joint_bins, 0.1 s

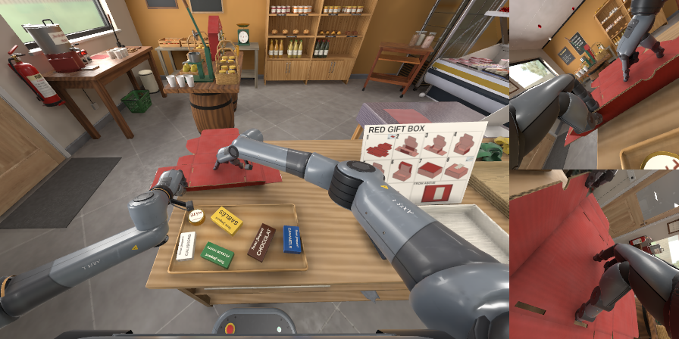R joints 71 17 -72 62 82 -39 -42, 677 119 836, 35 1 -94, 3 100 2, 72, tips 17 -13 121, 29 107 123, 6 44 75, -13 40 67. L joints 0 70 -36 129 -13 -55 86, 526 264 881, 42 5 -91, -90 -11 -42, 0, tips 17 -33 122, 23 -46 123, 6 -47 123, -13 -52 119. Torso joints 622. Base. Head 0 46. Camera 127 -1 1378, 70 0 -72, 0 -100 0

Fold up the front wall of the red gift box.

128 128 128 128 128 128 128 152 128 128 128 128 128 128 128 128 128 128 128 128 132 129 128 128 137 127 125 0 128 128 128 128 128 128 128 128 128 128 128 128 128 128 128 128 128 128
